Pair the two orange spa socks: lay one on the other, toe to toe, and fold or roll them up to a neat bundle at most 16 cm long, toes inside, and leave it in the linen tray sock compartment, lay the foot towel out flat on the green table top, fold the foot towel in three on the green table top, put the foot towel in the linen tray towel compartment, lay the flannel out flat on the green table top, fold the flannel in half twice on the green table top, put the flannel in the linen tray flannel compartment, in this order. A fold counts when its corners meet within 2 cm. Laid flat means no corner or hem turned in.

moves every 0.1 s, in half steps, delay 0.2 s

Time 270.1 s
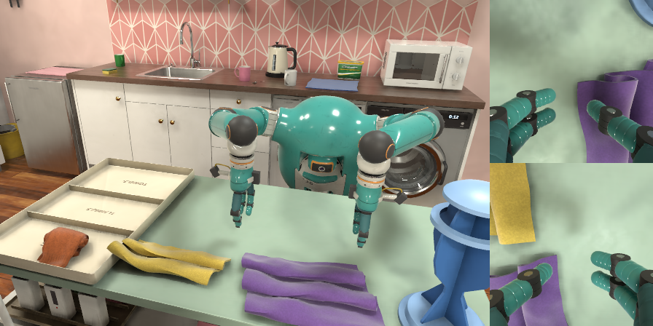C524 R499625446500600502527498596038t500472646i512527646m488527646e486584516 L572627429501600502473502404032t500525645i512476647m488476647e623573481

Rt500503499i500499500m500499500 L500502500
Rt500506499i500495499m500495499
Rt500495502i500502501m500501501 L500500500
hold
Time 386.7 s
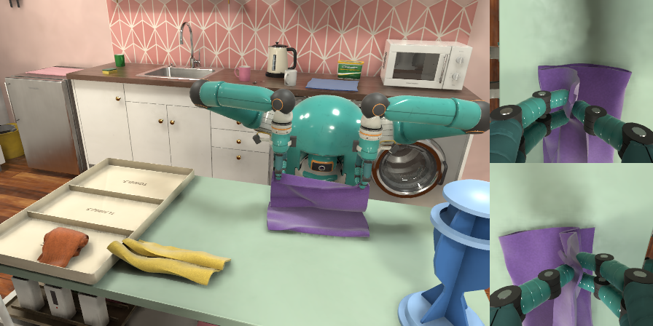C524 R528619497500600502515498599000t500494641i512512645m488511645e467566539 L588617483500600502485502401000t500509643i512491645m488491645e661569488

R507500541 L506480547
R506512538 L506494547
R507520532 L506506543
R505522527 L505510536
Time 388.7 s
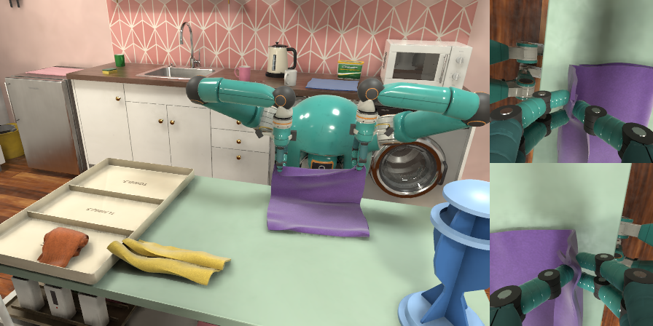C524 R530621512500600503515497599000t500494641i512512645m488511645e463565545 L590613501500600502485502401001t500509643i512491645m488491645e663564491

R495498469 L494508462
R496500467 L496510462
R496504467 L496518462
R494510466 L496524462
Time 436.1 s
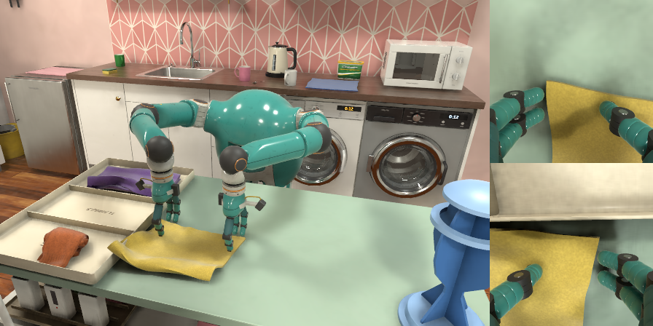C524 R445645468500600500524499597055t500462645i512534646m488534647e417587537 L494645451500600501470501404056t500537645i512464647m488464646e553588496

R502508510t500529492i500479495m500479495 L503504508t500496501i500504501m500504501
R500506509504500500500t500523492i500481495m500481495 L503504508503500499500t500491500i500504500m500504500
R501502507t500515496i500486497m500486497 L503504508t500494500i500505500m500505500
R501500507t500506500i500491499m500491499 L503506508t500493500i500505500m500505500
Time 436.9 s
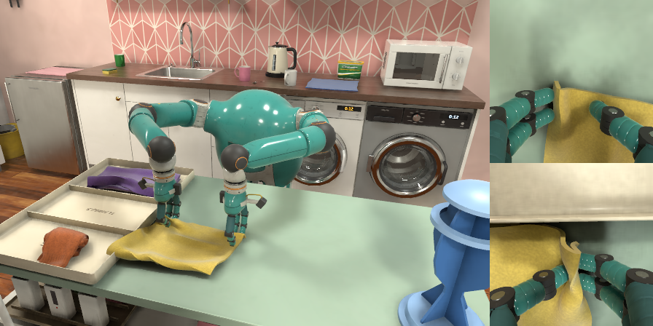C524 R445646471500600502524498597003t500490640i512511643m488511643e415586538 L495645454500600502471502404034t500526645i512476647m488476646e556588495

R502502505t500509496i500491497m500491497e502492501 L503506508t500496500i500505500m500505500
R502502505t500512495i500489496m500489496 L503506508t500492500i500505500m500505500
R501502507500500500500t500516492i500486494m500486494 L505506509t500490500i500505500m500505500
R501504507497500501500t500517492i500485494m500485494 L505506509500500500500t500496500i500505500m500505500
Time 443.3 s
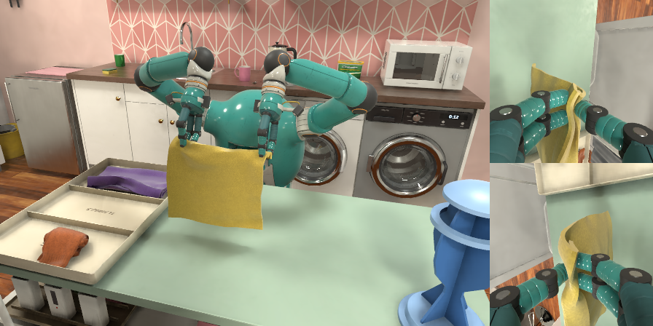C524 R461583469484583447524555580001t500491643i512508645m488509645e420556551 L512583453484583447476445420003t500511644i512490645m488491644e586561509

hold
hold
hold
hold
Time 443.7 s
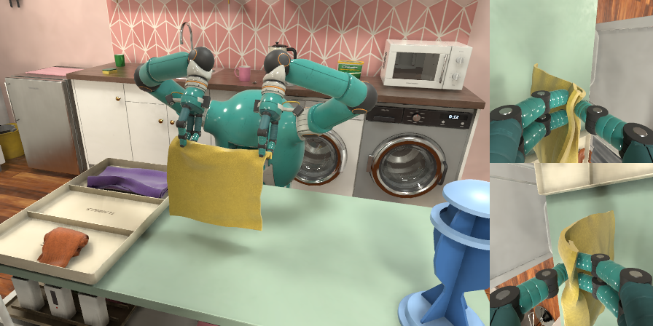C524 R461583469484583447524555580001t500491643i512508645m488509645e420556551 L512583453484583447476445420003t500511644i512490645m488491644e586561509

hold
hold
hold
hold
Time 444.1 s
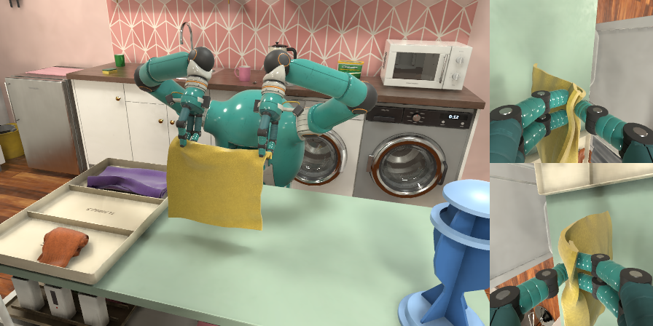C524 R461583469484583447524555580001t500491643i512508645m488509645e420556551 L512583453484583447476445420003t500511644i512490645m488491644e586561509

hold
hold
hold
R503504499 L503504499
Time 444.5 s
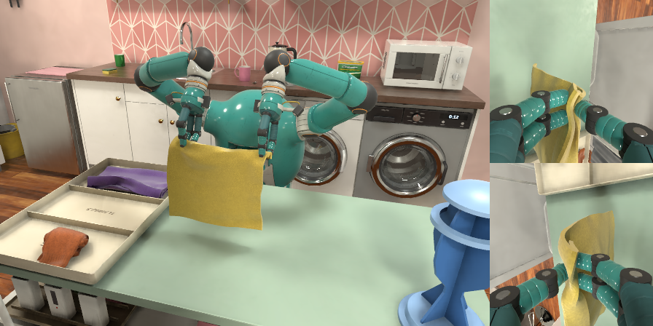C524 R461583469484583447524555580001t500491643i512508645m488509645e420556551 L512583453484583447476445420003t500511644i512490645m488491644e586561509

R504508500 L504510497
R505514498 L505516498
R507518499 L508518497
R507522499 L508520497
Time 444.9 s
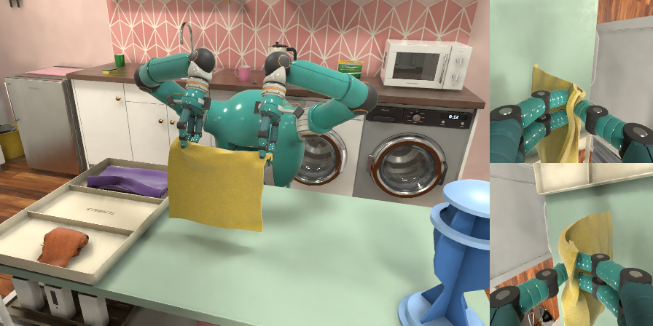C524 R462584469484583447524555580001t500491643i512508645m488509645e420556551 L512584453484583447476445420003t500511644i512490645m488491644e587562509

R507524499 L510524498
R508528502502500501500 L511528501501500498500
R508532506504500500500 L513530506504502497500
R509534513508500497500 L514532513507500499500
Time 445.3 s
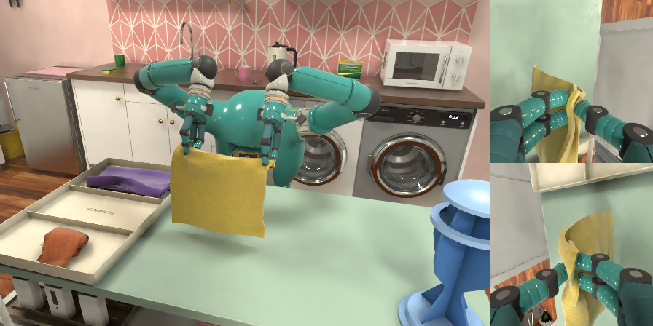C524 R463589469484583447524555580001t500491643i512508645m488509645e419557550 L514589453484583447476445420003t500511644i512490645m488491644e589564508

R511536519509500495500 L513534520510500498500
R511536523511500496500 L514534522511500496500e512502503
R510538525513500495500 L513536524513500495500
R511536528513500495500 L513536529513500495500
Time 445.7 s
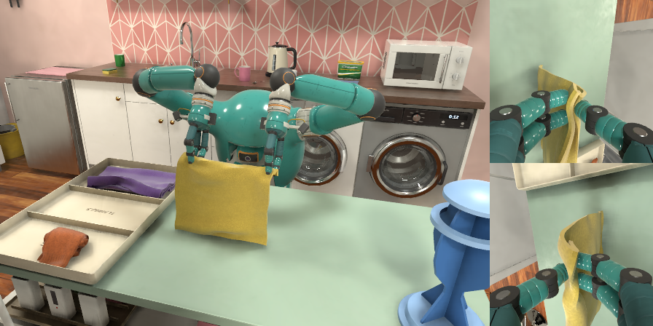C524 R466597472485587452525550583001t500491643i512508645m488509645e419560549 L517596456485586452474450418003t500511644i512490645m488491644e593566508

R510534529512500497500 L512536530513500495500
R511532532512500497500 L511532532512500497500
R511532532513500495500 L511532532512500497500i500517492
R510532529513500495500 L510534529513500495500
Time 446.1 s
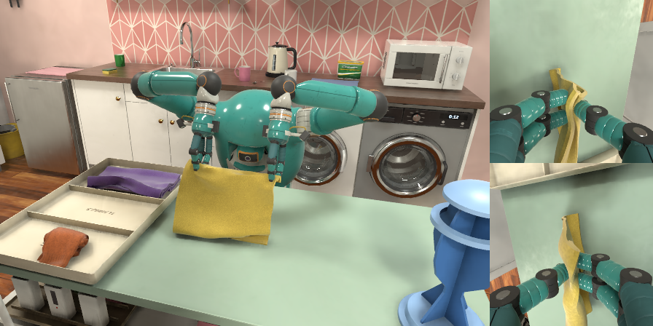C524 R468605479488591460526542587001t500491643i512508645m488509645e417562548 L520604462488591460473459413003t500510644i512490645m488491645e595567509

R508532529513500495500 L508534529513500495500
R510532529513500495500 L509534531513500495500
R510532529513500495500 L510534534513500495500
R509532531512500497500 L511532532512500497500
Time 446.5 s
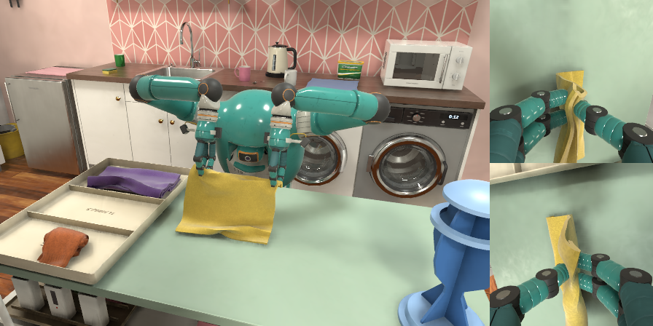C524 R470612486491595469528532591001t500491643i512508645m488509645e416564547 L522611469490595469472468410003t500510644i512490645m488491645e597569509

R509532531512500497500e495506502 L512532530512500497500
R509532531513500495500 L512532530512500495500m500517492e507502504
R511530532513500495500 L511532532513500495500
R511530532513500495500 L508530533512500497500
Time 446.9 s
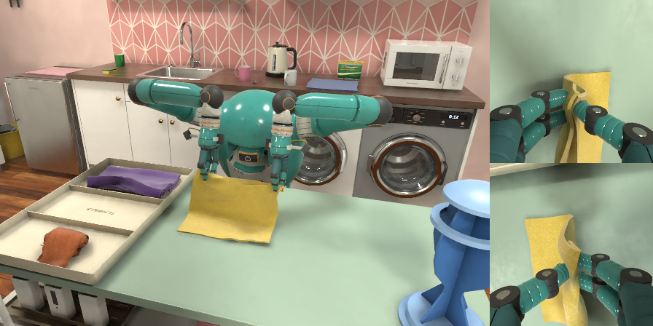C524 R472619492493597478528523593001t500491643i512508645m488509645e414567547 L524619476493597478471477407003t500510644i512490646m488490645e599572509

R511534532513500495500 L510534534513498495500
R511534532512500497500 L510532534513500495500
R510532534512500497500 L510532534513500495500
R510530534513500495500 L513530533512500497500
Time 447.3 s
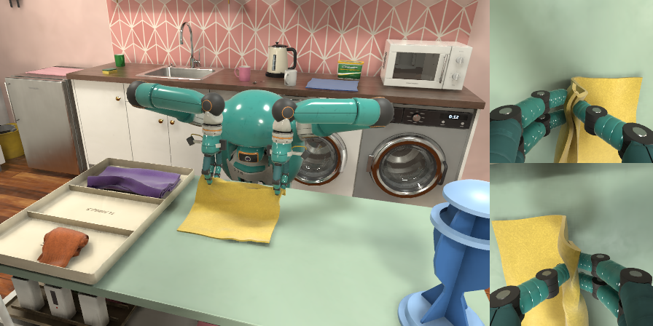C524 R475626500496599488529513595001t500491643i512509645m488509645e413569546 L526626484496599487471487405003t500510643i512489646m488490645e601573509

R509528536513500495500 L513528533512500497500
R510524534511500496500 L512522535511500496500
R511520532511500496500 L510518534511500496500
R511516532509500495500 L509516531511500496500
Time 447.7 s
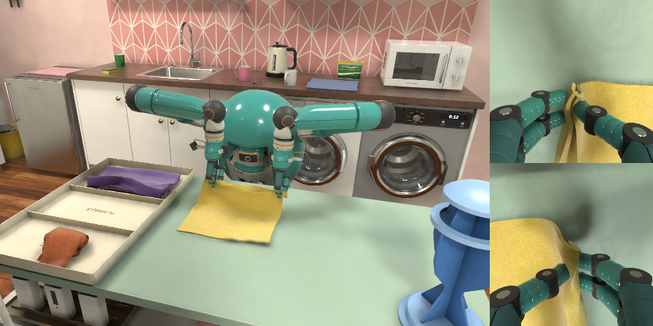C524 R477632508499600497529504596000t500491643i512509645m488509645e412572545 L529632492498600496470496405003t500509643i512489646m488490645e602575509

R511514532505500498500 L510514529
R508510529 L510510529
R507508526503500499500 L509508527
R506506523 L507506521
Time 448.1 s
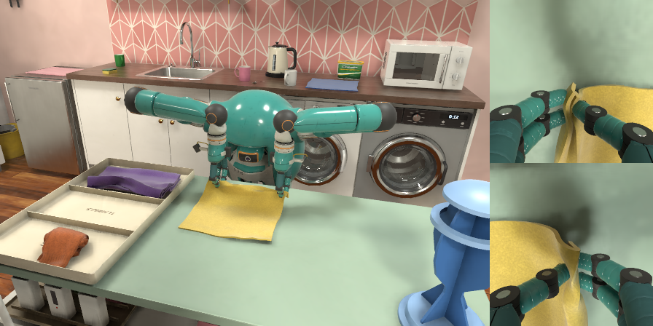C524 R479636515500600502529498596000t500491643i512509645m488509645e411574545 L531635499500600502470502405002t500509643i512489646m488490645e604576510

R506506519 L505506518
R506504516 L504504515e505494504
R504504511 L504502511
R501502507 L502500505
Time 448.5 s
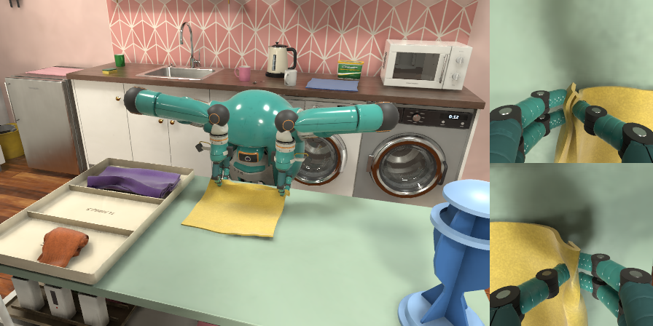C524 R481637519501600502529497596000t500491643i512509645m488509645e411574545 L532637503500600502470502405002t500509643i512489646m488490645e606577511

hold
R500500500
L500500500
Ri500484492m500483492 Lt500480489m500517492
R502500505t500513494i500489495m500488495 L502500505t500486493i500513494m500512495
R505498513t500501500i500500499m500499499 L505500513t500499499i500502498m500501499
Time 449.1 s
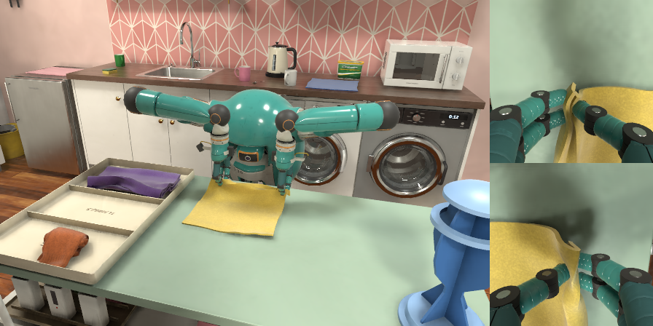C524 R481637521501600503529497596000t500491643i512509645m488509645e411574545 L532637504500600502470502405002t500509643i512489646m488490645e606576511

R506496519t500485502i500514501m500513501 L505498518t500514502i500489501m500488501
R506498519t500490502i500508501m500507501 L505498518t500509503i500494501m500493501
R506498516t500483502i500514501m500514501 L506498516t500516502i500486501m500486501
R506496516t500494501i500505501m500506501 L507496517t500505500i500495500m500495500
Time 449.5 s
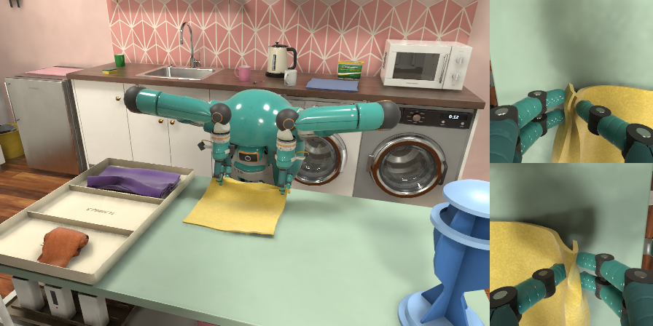C524 R482637523501600503529497596014t500484644i512515646m488515646e411573546 L533637507500600502470502405015t500516644i512484646m488484646e607576512

R505492518t500489500i500511500m500511500 L507492517t500510500i500489500m500490500
R504490515t500485500i500516500m500516500 L506490516t500515500i500484500m500485500
R501482507i500515500 L503482508m500485500
R499474502 L499474502t500509500
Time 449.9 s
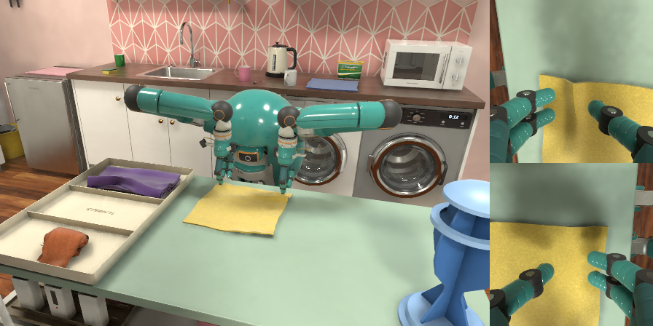C524 R483636527501600503529497596038t500471645i512527647m488527647e411572546 L535636511500600502470502405037t500528646i512473647m488474647e609575513

R498464495e504478511 L495464496
R497458488m500502500 L496458489e492484503
R489460472 L491460473
R480466459 L484468456
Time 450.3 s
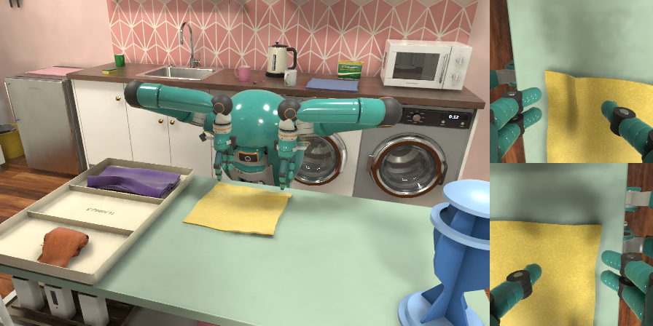C524 R483630527501600503529497596061t500460645i512539647m488538647e411569548 L534629511500600502470502405061t500539646i512462647m488461647e609574514

R474476447 L478476445
R472478439 L474478439
R474482440499500502500 L474482440
R474486445 L474486445e463492484
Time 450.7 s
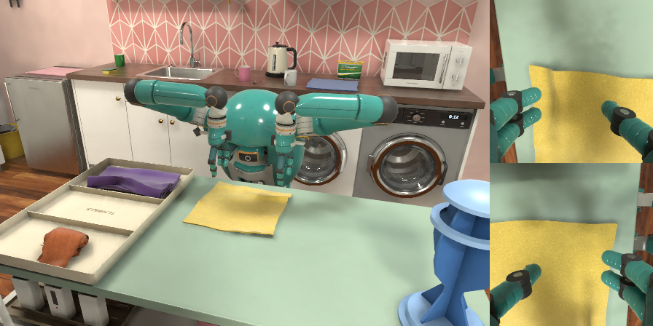C524 R479623517501600503529497596062t500460645i512539647m488539647e411567548 L531622501500600502470502405061t500540646i512461647m488461647e605572512

R474490447 L476490448
R477494451 L478492454
R484498461 L484496463
R486500473 L488498474500500500500
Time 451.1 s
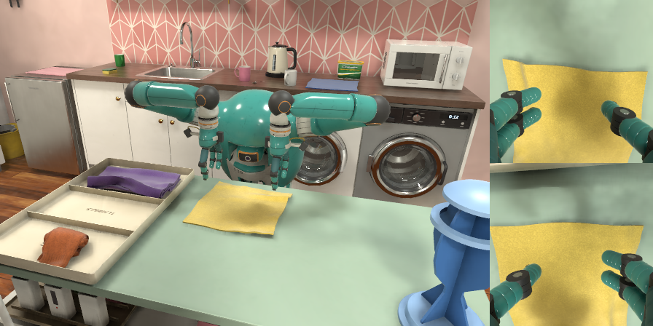C524 R473620505501600503529497596062t500460645i512539647m488539647e412569547 L525619489500600502470502405061t500540646i512461647m488461647e597571508

R493500488 L493500488
R497500496 L497500496
hold
hold
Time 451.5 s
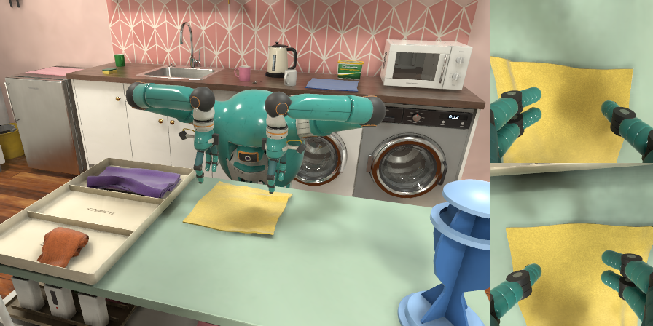C524 R471620500500600503529497596062t500460645i512539647m488539647e413570546 L523619484501600503470503405061t500540646i512461647m488461647e593571506

L504504506
L506508514497500501500
L510514525
L514520531497500501500
L516526537495502502500
